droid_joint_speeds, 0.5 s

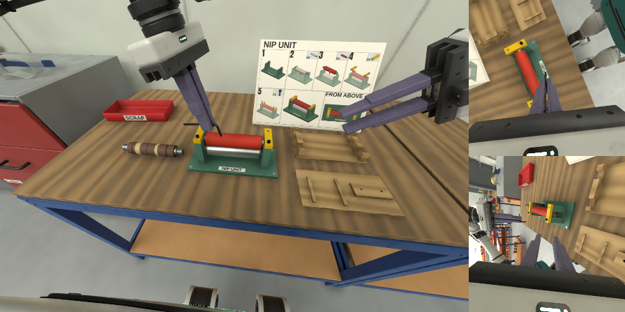R joints 110 69 -93 96 -33 76 28, 440 -193 202, 0 83 -56, 0 -56 -83, 30. L joints 121 36 -96 95 -56 88 -46, 437 96 178, -1 -26 -97, -96 27 -7, 4. Torso joints 205. Base. Head 6 46. Camera 150 8 375, 69 7 -72, 10 -100 0

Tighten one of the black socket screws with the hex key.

[0.00, 0.00, 0.00, -0.02, 0.00, 0.02, -0.01, 0.77, 0.26, -0.13, -0.39, -0.16, 0.00, 0.19, 1.41, 1.00, -0.001, 0.000, 0.000, 0.000, 0.00, 0.00]
